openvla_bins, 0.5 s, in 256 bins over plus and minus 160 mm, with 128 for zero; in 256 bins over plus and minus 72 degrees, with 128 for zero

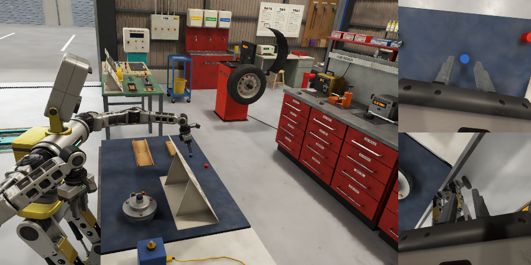R -399 264 950, -6 91 41, -39 35 -85, 29. L -56 105 1786, 21 88 44, 14 41 -90, 40. Base. Camera 886, 6 -91 -41

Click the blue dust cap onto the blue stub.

128 128 128 128 128 128 68 130 137 131 128 128 128 78 128 128 128
